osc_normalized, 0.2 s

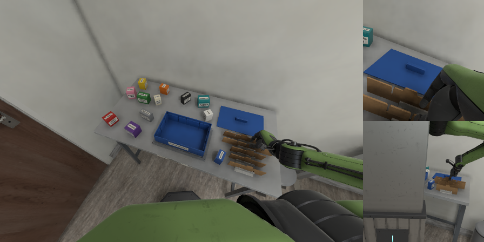R 377 -372 78, 15 21 -97, 89 -46 4, 6, tips 15 32 124, 15 61 125, 6 44 74, -10 40 66. Base. Head -3 56. Camera 121 -4 679, 56 -3 -83, -6 -100 0

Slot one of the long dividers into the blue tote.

[0.000, -0.004, -0.107, 0.000, 0.002, -0.004, 0.87, 0.000, 0.000, 0.000, 0.000, 0.000, 0.000, 0.000, 0.000, 0.000, 0.000, 0.000, 0.000, 0.000, 0.000, 0.000, 0.000, 0.000]
